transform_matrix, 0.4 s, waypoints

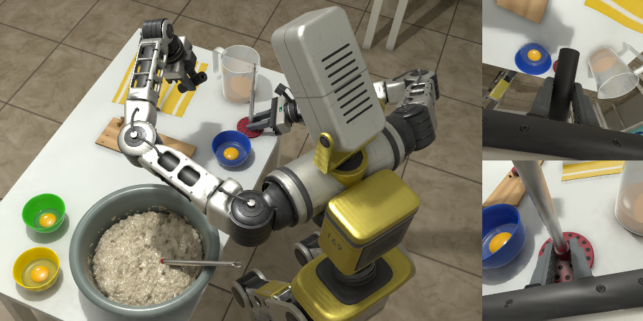R 482 -95 25, 55 67 -50, 77 -64 0, 21. L 537 70 247, -7 -37 -93, 73 -65 20, 27. Base. Camera -449 614 1403, 48 -35 -80, -56 -83 3
right matrix: 0.317 0.772 0.551 0.482 0.386 -0.635 0.669 -0.095 0.866 0.001 -0.499 0.025; gripper: 0.021
left matrix: 0.676 0.733 -0.074 0.537 0.664 -0.650 -0.370 0.070 -0.320 0.201 -0.926 0.247; gripper: 0.027
base: 0.000 0.000 0.000

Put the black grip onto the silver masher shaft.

right matrix: 0.317 0.772 0.551 0.482 0.386 -0.635 0.669 -0.095 0.867 0.000 -0.499 0.025; gripper: 0.000
left matrix: 0.526 0.821 -0.223 0.510 0.620 -0.549 -0.560 -0.006 -0.582 0.156 -0.798 0.303; gripper: 0.000
